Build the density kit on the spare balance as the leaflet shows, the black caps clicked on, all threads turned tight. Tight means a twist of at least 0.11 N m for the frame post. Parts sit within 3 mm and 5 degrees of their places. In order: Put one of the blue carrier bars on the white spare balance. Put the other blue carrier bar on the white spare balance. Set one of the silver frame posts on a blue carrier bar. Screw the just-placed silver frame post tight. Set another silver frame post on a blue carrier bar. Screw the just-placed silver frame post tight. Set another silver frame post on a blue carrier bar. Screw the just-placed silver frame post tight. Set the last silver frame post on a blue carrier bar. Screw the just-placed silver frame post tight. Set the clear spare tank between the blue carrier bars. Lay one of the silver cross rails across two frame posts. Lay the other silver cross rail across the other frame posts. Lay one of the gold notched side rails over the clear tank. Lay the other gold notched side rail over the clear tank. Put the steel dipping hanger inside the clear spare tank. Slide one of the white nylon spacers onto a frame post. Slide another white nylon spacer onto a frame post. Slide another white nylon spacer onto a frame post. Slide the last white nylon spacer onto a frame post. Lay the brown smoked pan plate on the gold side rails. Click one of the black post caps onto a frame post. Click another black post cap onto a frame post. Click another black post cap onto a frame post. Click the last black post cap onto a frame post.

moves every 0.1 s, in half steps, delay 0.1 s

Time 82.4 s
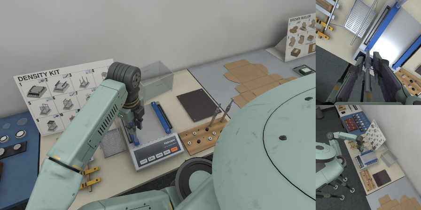C549 R479633334500600500536500593023e452590250

R500500500500382500500e503494500
R500500500500384500500e503494500
R500500500500384500500e502498501
R500500500500390500500e504494498
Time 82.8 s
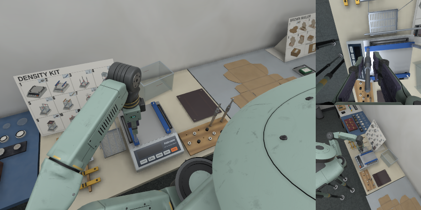C549 R479633334500600500461500592023e452589250

R500500500500434500500
hold
hold
R500500500500500500500
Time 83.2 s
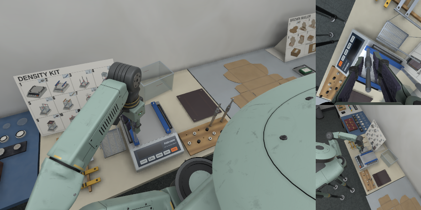C549 R479633334500600500420499560023e453587249

hold
R500500500500508500486
R500500500500550500500e476536517
R500500500500594500500
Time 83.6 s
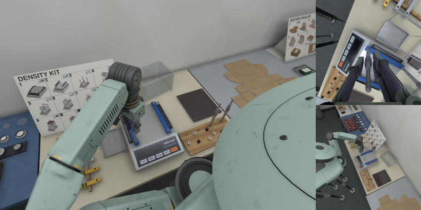C549 R479633334500600500430499571018e451590250

R499500502500614500500e465558530
R499500502500616500500e482532519
R499500502500616500500e495510506
R499500502500618500494e499502502
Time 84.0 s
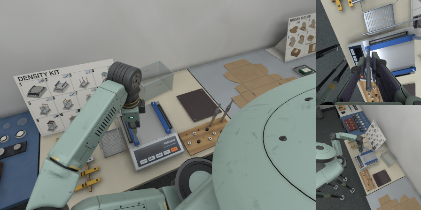C549 R479633334500600500510500599014e446598254

R497500503500616500500e500498500
R497500503502618501500e501496498
R499500504502618501500e501496498
R499500504502616501500e501498498
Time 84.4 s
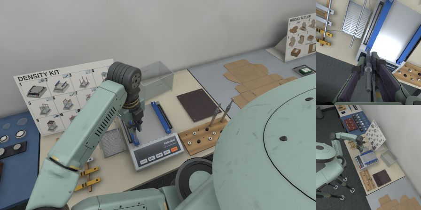C549 R479633334500600500583500556014e446598254

R499500504501618498500e500500500
R499500504501616498500e499502502
R501500506503614500500e499502502
R502500504503616500500e500502500
